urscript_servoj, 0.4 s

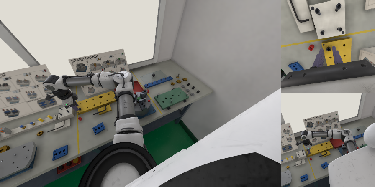R joints 23 90 -92 91 90 -88 -25, 755 209 914, 0 0 -100, 100 5 0, 28. Torso joints 672. Base. Head -26 49. Camera 241 -34 1461, 60 -29 -75, -44 -90 0
servoj([0.4068, 1.5727, -1.6119, 1.5873, 1.5694, -1.5293, -0.4390])
rq_move(191)
set_torso([0.672])
set_base([0.000, 0.000, 0.0000])
set_head([-0.4504, 0.8485])

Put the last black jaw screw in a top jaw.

servoj([0.4062, 1.5467, -1.6292, 1.5824, 1.5432, -1.5123, -0.4418])
rq_move(184)
